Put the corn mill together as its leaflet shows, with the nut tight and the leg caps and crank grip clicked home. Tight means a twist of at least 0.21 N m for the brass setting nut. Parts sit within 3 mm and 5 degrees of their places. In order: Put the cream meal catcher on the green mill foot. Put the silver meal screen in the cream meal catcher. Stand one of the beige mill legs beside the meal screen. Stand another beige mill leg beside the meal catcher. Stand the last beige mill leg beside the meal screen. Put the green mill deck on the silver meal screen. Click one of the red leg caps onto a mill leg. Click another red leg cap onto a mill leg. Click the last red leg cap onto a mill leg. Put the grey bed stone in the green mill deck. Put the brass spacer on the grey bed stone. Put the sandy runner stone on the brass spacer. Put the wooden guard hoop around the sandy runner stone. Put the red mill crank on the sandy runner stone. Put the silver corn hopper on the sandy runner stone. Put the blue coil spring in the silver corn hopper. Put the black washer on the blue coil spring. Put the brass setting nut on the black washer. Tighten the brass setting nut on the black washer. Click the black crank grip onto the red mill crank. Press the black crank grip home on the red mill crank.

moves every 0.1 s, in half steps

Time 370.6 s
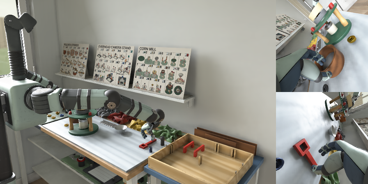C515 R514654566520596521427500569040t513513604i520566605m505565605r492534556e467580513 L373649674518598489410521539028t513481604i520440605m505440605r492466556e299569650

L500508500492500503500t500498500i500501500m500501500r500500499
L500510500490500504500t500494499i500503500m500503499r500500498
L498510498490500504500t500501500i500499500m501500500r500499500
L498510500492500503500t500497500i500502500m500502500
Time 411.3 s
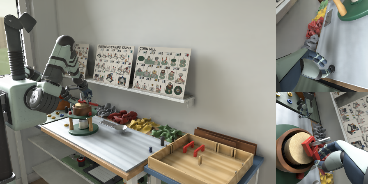C515 R418615621517599498514499599010t513528604i521550605m506551605r492536547e411518545 L378656691500600500400500498016t513475605i520446606m505447606r492466556e309569652

R499504496
hold
R499498496t503521491i497488496
hold
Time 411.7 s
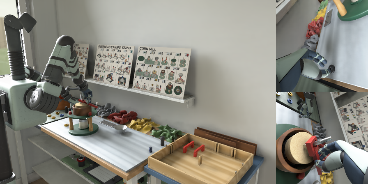C515 R418615621517599498514499599008t512529603i521550605m505549604r492536547e411519545 L378656691500600500400500498016t513475605i520446606m505447606r492466556e309569652

hold
hold
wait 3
R500496498500500498500
R500494498501498494500
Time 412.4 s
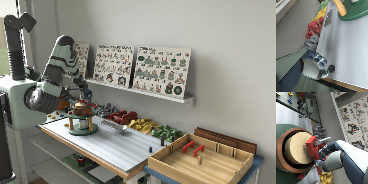C515 R418615621518598498514499599008t512530603i520551605m505549604r492536547e411519545 L378656691500600500400500498016t513475605i520446606m505447606r492466556e309569652

R500494498502498489500
R500494498504500489500e491502506
R499494496504500489500e497504507
R499494496504502489500e499504508
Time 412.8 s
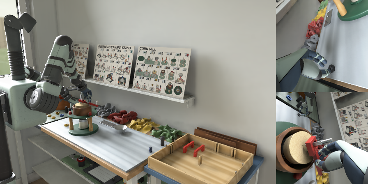C515 R419614621526597501513496599008t512530603i520551605m505549604r492536547e408518546 L378656691501600500400501498016t513475605i520446606m505447606r492466556e309569652

R502494498502502489500e497506509
R500494498502502489500t503520492i498487495e495506509
R500496498502500488500e495506509
R499496496504500487500e496506511
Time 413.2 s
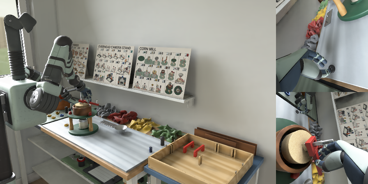C515 R419614621534594502514493599008t512530603i520551605m505549604r492536547e407519547 L378656691500600500400500498016t513475605i520446606m505447606r492466556e309569652

hold
hold
hold
hold
Re509506505
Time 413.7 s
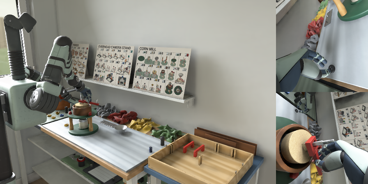C515 R419613621536593503514492599008t512530603i520551605m505549604r492536547e407519548 L378656691501600500400501498016t513475605i520446606m505447606r492466556e309569652

R499500496e519508505
R499500496502500502500e523510504
R499500496503502504500e521510503
R497500496
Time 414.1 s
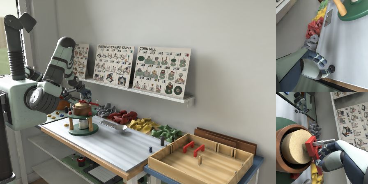C515 R419614621534594503515491599008t512530603i520551605m505549604r492536547e411520548 L378656691500600500400500498016t513475605i520446606m505447606r492466556e309569652

R497500496502500502500
hold
R497498494
R497498494
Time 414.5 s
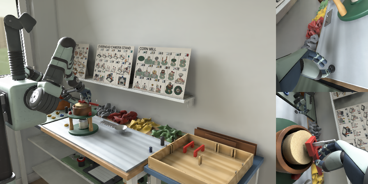C515 R418614621534594504514490598008t512530603i520551605m505549604r492536547e412521548 L378656691501600500400501498016t513475605i520446606m505447606r492466556e309569652

R497500494502500502500
hold
R499498496
hold
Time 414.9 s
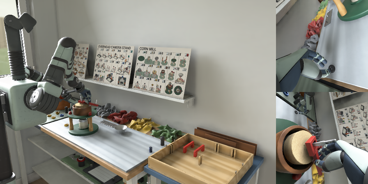C515 R418615621533594505515490598008t512530603i520551605m505549604r492536547e412521548 L378656691500600500400500498016t513475605i520446606m505447606r492466556e309569652

Rt504520492i497486495m499490496
Li500499500
Lt515494499i501492501m501494502r500501501
Lt534479491i503463497m501478504r500502515
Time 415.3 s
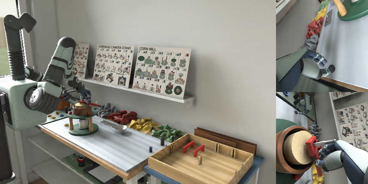C515 R418615621533594505515490598007t513529603i520550606m505548605r492536547e412521548 L378656691500600500400500498017t520473605i520442606m505444607r492467556e309569652

Lt542464478i503446486m500450498r497477541
Lt529454466i501448479m498440486r494433539
Lt504454464i500466478m498448477r494416514
Lt491469475i500484486r496432487
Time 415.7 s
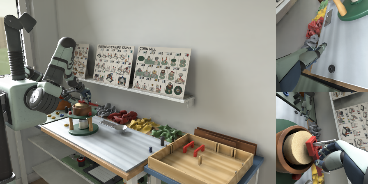C515 R418615621533594505515490598007t513529604i520550606m505548605r492536547e412521548 L378656691500600500400500498028t557422568i522384586m504379594r486398597e309569652

Lt496488488i500495494m499489490
Lt498500501i497509508m499505504r500492493
Ri498485494 Lt497513509i492535523m499541518r501518510
Lt488525512i492561523m500577503r504562512
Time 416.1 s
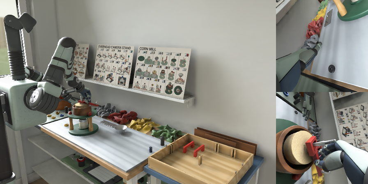C515 R418615621533594505515490598007t513529604i520550606m505548605r492536547e412521548 L378656691501600500400500498010t549421570i517399599m503397602r486391592e309569652

Lt477535507i496568512m502579471r506581483
Lt472537496i499546502m502550460r505563460
Lt478526494r503528462
Lt487515495i500504499
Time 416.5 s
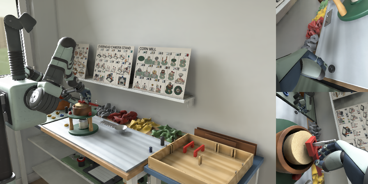C515 R418615621533594505515490598007t513529604i521550606m505548605r492536547e412521548 L378656691500600500400500498000t522460571i514456606m505463567r491466560e309569652

Li500503499m500501495r500501494
L499494496t498501498i500503499r500500496
L499484492499502496500t499501499i500502499
L496470488499506492500i500501500
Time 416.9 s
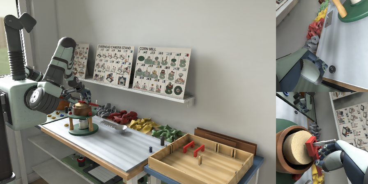C515 R418615621533594505515490598007t513529604i521550606m505548605r492536547e412521548 L378655690502600499400502499000t518462568i514459605m505464563r491466556e308568652

L495454483498508488500
L494442479495510483500i500501500
L493426473494512479500
L494418464494516475500
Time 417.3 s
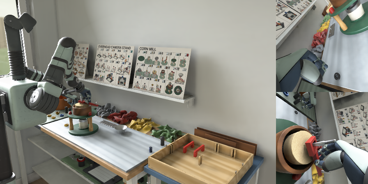C515 R418615621533594505515490598007t513529604i521550606m505548605r492536547e412521548 L377642686515599496401515506000t518463568i514460605m505464563r491466555e300565650

L500416451492516473500
L504426440490514473500
L509436430488514474500
L512446425486512474500
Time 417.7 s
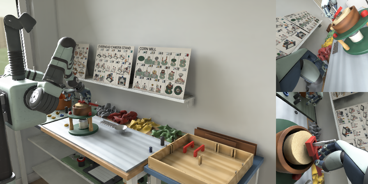C515 R418615621533594505515490598007t513529604i521550606m505548605r492536547e412521548 L379627673533594486407534514000t518463568i514460605m505464563r491466555e289565646

L515452420486512474500
L517456420486510474500
L517456420486510474500
L517456420486510474500
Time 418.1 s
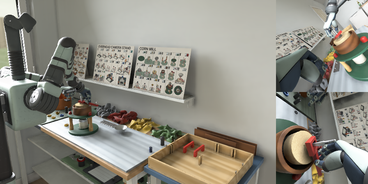C515 R418615621533594505515490598007t513529604i521550606m505548605r492536547e412521548 L383618657548584474417553516000t518463568i514460605m505464563r491466555e281569643

L517454418488512474500
L519452420488512474500
L519452420486512474500
L523458419486510474500
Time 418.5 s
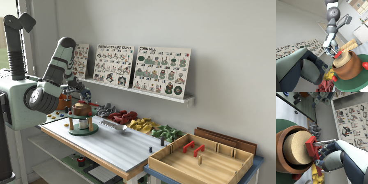C515 R418614621533594505515490598007t513529604i521550606m505548605r492536547e412521548 L387608640559571462429568517000t518463568i514460604m505464563r491466555e278572641

L536472421488508478500
L547488427491506485500
L551504443497504492500e553494528
L550512459
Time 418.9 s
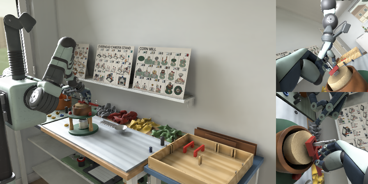C515 R418614621533594505515490598007t513529604i521550606m505548605r492536547e412520548 L397606627564563457436575516000t518463568i514460604m505464563r491466555e285571645

L540514471500500498500
L529512479
Rt503520492i497485493m500492496
L503500493
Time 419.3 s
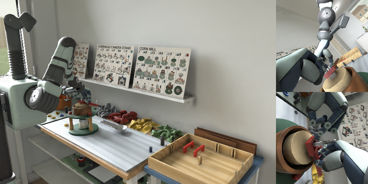C515 R418615621533594505515490598007t513529604i521550605m505548605r492536547e412520548 L402609624564563457437576516000t518463568i514460604m505464563r491466555e292571648

L499498496
hold
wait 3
L501498494
hold
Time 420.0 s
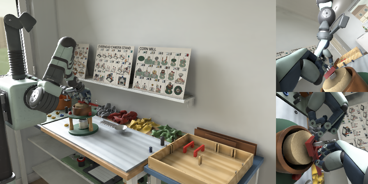C515 R418615621533594505515490598007t513529604i522550605m506548605r492536547e412520548 L402609624564563457437576516000t518463568i514460604m505464563r491466555e292571648

hold
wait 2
L499502496
L501504496
L502506498
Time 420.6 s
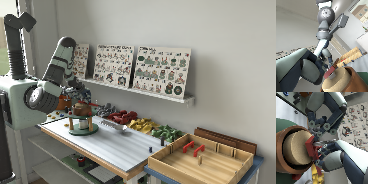C515 R418615621533594505515490598007t513529604i522550605m506548605r492536547e412520548 L402609624564563457437576516000t518463568i514460604m505464563r491466555e293571649

L500506498
hold
L499502496
Rt504520492i495484493 L499502496
